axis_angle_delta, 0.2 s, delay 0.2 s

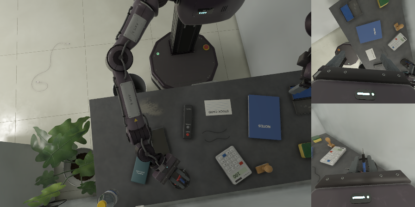R 793 -218 116, 66 66 -35, 70 -71 1, 25. L 487 195 366, 4 6 -100, 84 -54 0, 110. Camera 683 -318 1082, -23 4 -97, 14 99 0

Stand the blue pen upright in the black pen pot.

right position: -0.8 -0.7 1.0; rotation: -0.81 -0.58 -0.09 0.1; gripper: 2.8
left position: 0.0 0.0 0.0
